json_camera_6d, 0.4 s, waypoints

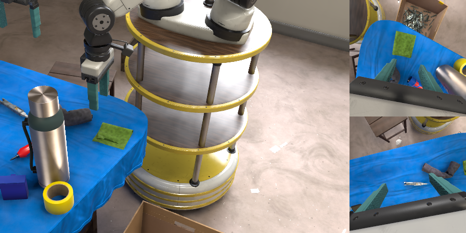R -479 -274 1288, -9 76 64, 93 30 -21, 110. L -217 -52 1193, -10 76 65, -27 60 -75, 60. Camera 910, 10 -76 -64
{"right": {"position": [-0.479, -0.274, 1.288], "rotation": [0.355, -0.579, 0.734, 0.930, 0.298, -0.215], "gripper": 0.110}, "left": {"position": [-0.217, -0.052, 1.193], "rotation": [0.957, 0.250, -0.149, -0.275, 0.604, -0.748], "gripper": 0.060}}

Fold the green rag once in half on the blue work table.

{"right": {"position": [-0.479, -0.275, 1.289], "rotation": [0.355, -0.577, 0.735, 0.930, 0.299, -0.214], "gripper": 0.110}, "left": {"position": [-0.214, -0.015, 1.225], "rotation": [0.967, 0.224, -0.120, -0.235, 0.612, -0.755], "gripper": 0.031}}
